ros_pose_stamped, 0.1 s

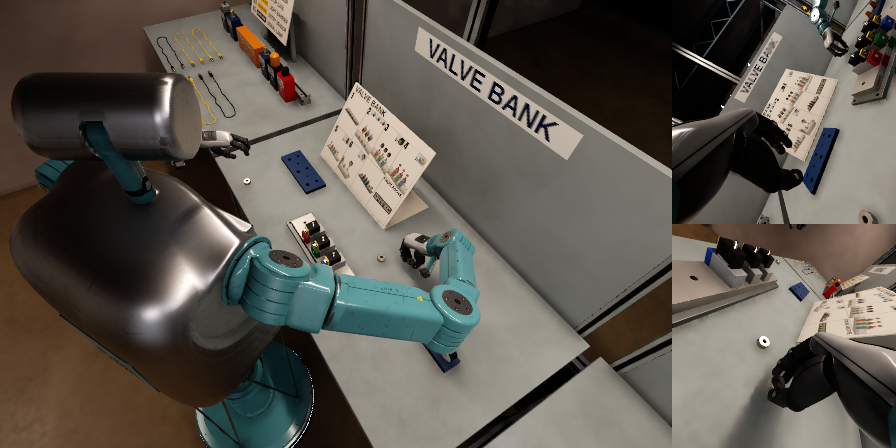R 465 -361 42, 0 -1 -100, 49 87 -1, 17, tips 15 30 125, 25 61 126, 6 62 125. L 480 259 172, 50 -19 -84, -45 78 -44, 35, tips 15 -22 124, 24 -71 125, 7 -72 126. Base. Camera -153 -455 977, 53 30 -79, 50 -87 0
right_pose: {position: {x: 0.4653, y: -0.3614, z: 0.0416}, orientation: {x: 0.251, y: 0.968, z: -0.004, w: 0.003}}
right_gripper: {position: 0.0171}
right_thumb: {thumb_x: 0.0146, thumb_y: 0.0295, thumb_z: 0.1246}
right_index: {index_x: 0.0249, index_y: 0.0612, index_z: 0.1262}
right_middle: {middle_x: 0.0061, middle_y: 0.0621, middle_z: 0.1251}
left_pose: {position: {x: 0.4798, y: 0.2587, z: 0.1725}, orientation: {x: -0.286, y: 0.916, z: -0.171, w: 0.222}}
left_gripper: {position: 0.0346}
left_thumb: {thumb_x: 0.0153, thumb_y: -0.0220, thumb_z: 0.1242}
left_index: {index_x: 0.0237, index_y: -0.0715, index_z: 0.1253}
left_middle: {middle_x: 0.0067, middle_y: -0.0717, middle_z: 0.1256}
base: {forward: 0.0000, left: 0.0000, turn_left: 0.000}

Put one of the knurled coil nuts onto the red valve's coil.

right_pose: {position: {x: 0.4574, y: -0.3190, z: 0.0553}, orientation: {x: 0.174, y: 0.985, z: -0.002, w: 0.001}}
right_gripper: {position: 0.0025}
right_thumb: {thumb_x: 0.0159, thumb_y: 0.0406, thumb_z: 0.1218}
right_index: {index_x: 0.0235, index_y: 0.0545, index_z: 0.1243}
right_middle: {middle_x: 0.0060, middle_y: 0.0583, middle_z: 0.1235}
left_pose: {position: {x: 0.4796, y: 0.2586, z: 0.1726}, orientation: {x: -0.286, y: 0.916, z: -0.171, w: 0.222}}
left_thumb: {thumb_x: 0.0154, thumb_y: -0.0218, thumb_z: 0.1242}
left_index: {index_x: 0.0236, index_y: -0.0712, index_z: 0.1252}
base: {forward: -0.0001, left: 0.0001, turn_left: 0.000}
